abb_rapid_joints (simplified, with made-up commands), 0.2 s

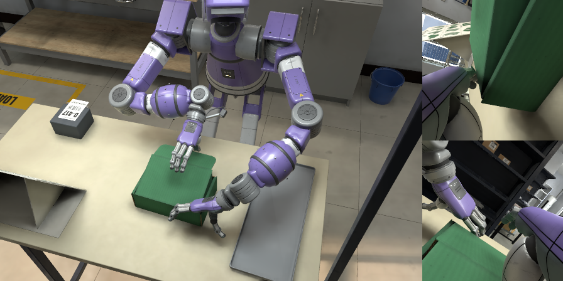R joints 90 26 -81 131 3 -108 84, 484 -19 931, 40 -3 -91, 91 -6 40, 96, tips 16 -36 106, 21 129 107, 4 130 108, -13 131 104. L joints 108 30 -96 65 127 -34 -96, 670 62 848, 51 -13 -85, 10 99 -9, 96, tips 15 36 107, 21 -129 108, 4 -130 108, -12 -131 105. Torso joints 389. Base. Camera 1225 286 1916, -64 -20 -74, -28 96 -2
T_ROB_R: MoveAbsJ [89.8,26.4,-80.6,131.1,3.4,-108.1,84.0], v10, fine, tool0;
T_ROB_R: g_MoveTo 96.0;
T_ROB_R: Set_thumb [15.6,-36.5,106.3];
T_ROB_R: Set_index [21.4,129.4,107.0];
T_ROB_R: Set_middle [4.0,130.3,108.4];
T_ROB_R: Set_ring [-12.5,131.0,104.1];
T_ROB_L: MoveAbsJ [107.7,30.5,-96.3,64.6,127.2,-34.1,-96.3], v10, fine, tool0;
T_ROB_L: g_MoveTo 96.0;
T_ROB_L: Set_thumb [14.9,35.8,106.6];
T_ROB_L: Set_index [20.7,-128.6,107.9];
T_ROB_L: Set_middle [3.9,-130.1,108.3];
T_ROB_L: Set_ring [-12.3,-130.8,104.7];
Set_torso [389.3];
Set_base [0.0,0.0,0.0];

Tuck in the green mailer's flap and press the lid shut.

T_ROB_R: MoveAbsJ [90.0,26.3,-85.9,132.8,-6.2,-109.4,85.6], v150, fine, tool0;
T_ROB_R: Set_thumb [15.4,-36.6,106.1];
T_ROB_R: Set_index [21.3,129.2,107.3];
T_ROB_R: Set_ring [-12.4,130.4,104.7];
T_ROB_L: MoveAbsJ [107.7,30.4,-96.3,64.6,127.2,-34.0,-96.3], v10, fine, tool0;
T_ROB_L: g_MoveTo 95.5;
T_ROB_L: Set_thumb [14.9,35.7,106.6];
T_ROB_L: Set_index [20.9,-129.7,107.1];
T_ROB_L: Set_middle [4.0,-130.5,107.9];
T_ROB_L: Set_ring [-12.8,-130.4,105.0];
Set_base [0.1,0.0,0.0];
